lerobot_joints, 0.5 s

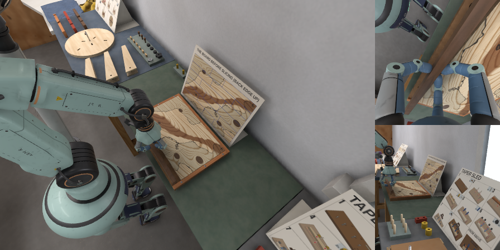R joints -1 -21 142 -2 47 -5, 222 -3 42, 0 -3 -100, 99 14 0, 16, tips 0 -20 132, 12 8 131, -12 8 131. Torso joints 139. Base. Camera 208 -352 693, 23 49 -84, 90 -44 0
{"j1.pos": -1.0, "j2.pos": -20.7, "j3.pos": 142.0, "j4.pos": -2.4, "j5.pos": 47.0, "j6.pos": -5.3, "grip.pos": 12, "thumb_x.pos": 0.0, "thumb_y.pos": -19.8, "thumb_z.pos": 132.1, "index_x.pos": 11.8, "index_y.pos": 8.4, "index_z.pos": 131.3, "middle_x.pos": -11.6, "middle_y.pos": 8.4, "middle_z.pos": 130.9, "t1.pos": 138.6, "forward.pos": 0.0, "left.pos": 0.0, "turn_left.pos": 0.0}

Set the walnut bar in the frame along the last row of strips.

{"j1.pos": -0.3, "j2.pos": -18.8, "j3.pos": 143.8, "j4.pos": -1.6, "j5.pos": 43.5, "j6.pos": -5.9, "grip.pos": 1, "thumb_x.pos": 0.0, "thumb_y.pos": -15.1, "thumb_z.pos": 129.7, "index_x.pos": 9.5, "index_y.pos": 5.2, "index_z.pos": 129.3, "middle_x.pos": -9.3, "middle_y.pos": 5.1, "middle_z.pos": 128.7, "t1.pos": 138.6, "forward.pos": -0.1, "left.pos": 0.0, "turn_left.pos": 0.0}
